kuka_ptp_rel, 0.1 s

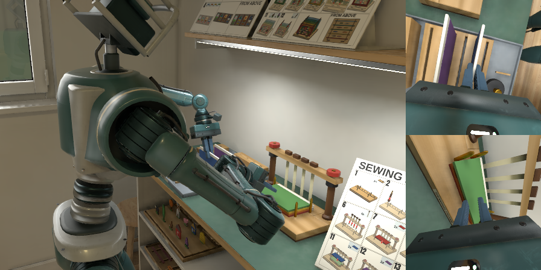R joints 50 20 -83 105 -2 -80 -10, 509 -4 73, 82 8 -57, 56 5 82, 22. L joints 68 72 -80 97 105 -68 -66, 439 322 98, 4 -42 -90, -100 -9 0, 5. Torso joints 446. Base. Camera -128 -950 615, 37 88 -30, 92 -38 2

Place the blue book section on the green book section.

R: PTP_REL {A1 -0.03, A2 0.07, A3 -0.02, A4 0.14, A5 -0.02, A6 -0.07, A7 0.02}
L: GRIP(0.0)
